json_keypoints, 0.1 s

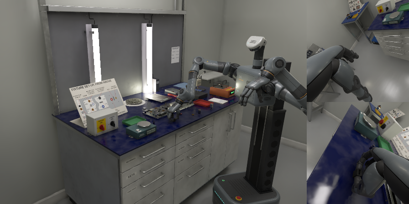R 625 -119 6, 0 1 -100, 97 24 0, 6, tips 17 30 107, 25 59 108, 6 44 74, -13 40 66. L 405 451 326, 0 0 -100, -100 0 0, 96, tips 17 13 122, 29 -106 123, 6 -107 125, -18 -107 121. Base. Camera 1213 1513 733, -24 -92 -32, -97 25 0
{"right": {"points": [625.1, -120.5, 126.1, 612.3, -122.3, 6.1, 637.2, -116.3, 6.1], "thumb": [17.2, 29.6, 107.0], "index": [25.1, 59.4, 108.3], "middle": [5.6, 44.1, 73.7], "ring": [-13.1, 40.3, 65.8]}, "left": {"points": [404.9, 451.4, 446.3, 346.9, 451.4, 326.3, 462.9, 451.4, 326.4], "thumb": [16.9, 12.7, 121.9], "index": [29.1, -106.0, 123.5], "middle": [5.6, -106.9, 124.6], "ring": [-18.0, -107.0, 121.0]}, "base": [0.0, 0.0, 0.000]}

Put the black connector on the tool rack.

{"right": {"points": [625.1, -120.4, 126.0, 615.1, -121.6, 6.0, 634.5, -116.9, 6.0], "thumb": [18.9, 41.5, 101.9], "index": [24.1, 49.1, 102.1], "middle": [5.6, 44.1, 70.7], "ring": [-13.1, 40.3, 62.8]}, "left": {"points": [404.8, 451.3, 446.4, 346.8, 451.2, 326.4, 462.8, 451.3, 326.4]}}
